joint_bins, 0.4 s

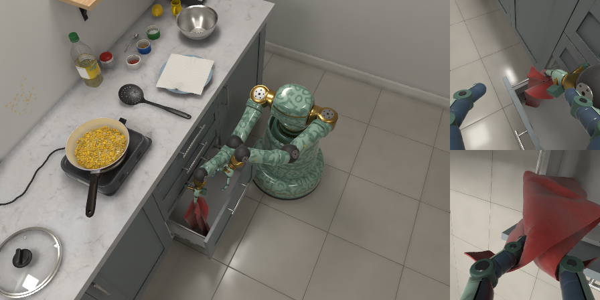R joints 85 3 16 44 -8 -81 154, 686 -242 573, 44 0 -90, -88 -23 -43, 0, tips 0 0 97, 0 7 99. L joints 110 -14 -43 48 38 -78 107, 640 -134 791, 62 -36 -69, -50 -87 0, 60, tips 0 36 96, 0 -35 97. Torso joints 21. Camera 1258 266 2193, -47 -27 -84, -45 89 -3

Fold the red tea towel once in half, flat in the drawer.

126 133 131 115 130 138 126 0 128 128 128 128 128 128 128 128 128 128 128 128 128 184 128 128 128 128 128 128 128
